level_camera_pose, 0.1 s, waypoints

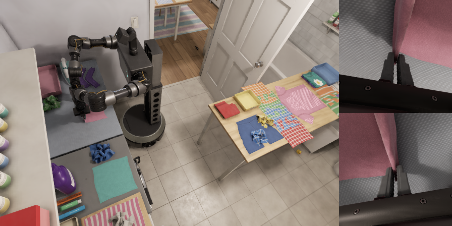R -636 1335 1011, -10 99 -4, -92 -11 -38, 8. L -552 1334 814, -10 99 -4, 92 11 38, 8. Base. Camera 2238, 8 83 56, 100 -9 0
R341834503490599496408489462008 L362834454490599496592511538008 B500500500

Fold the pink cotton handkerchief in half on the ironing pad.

R351830507490599496408489462008 L372830458484598493591517538008
